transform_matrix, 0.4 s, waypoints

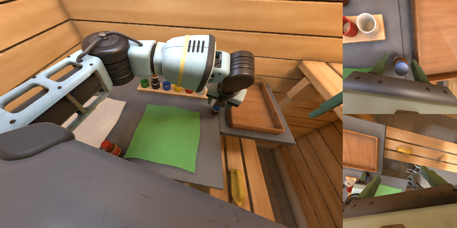R 400 -255 1022, 0 0 -100, -82 -57 0, 110. L 567 -54 854, 34 -5 -94, -15 -99 0, 62. Base. Head 20 54. Camera 207 25 1219, 55 20 -81, 34 -94 0
right matrix: 0.571 -0.821 0.004 0.400 -0.821 -0.571 0.001 -0.255 0.001 -0.004 -1.000 1.022; gripper: 0.110
left matrix: 0.931 -0.147 0.335 0.567 -0.139 -0.989 -0.047 -0.054 0.339 -0.002 -0.941 0.854; gripper: 0.062
base: 0.000 0.000 0.000
head: 0.349 0.951

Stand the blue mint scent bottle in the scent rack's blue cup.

left matrix: 0.931 -0.147 0.335 0.567 -0.139 -0.989 -0.047 -0.054 0.339 -0.002 -0.941 0.855; gripper: 0.000
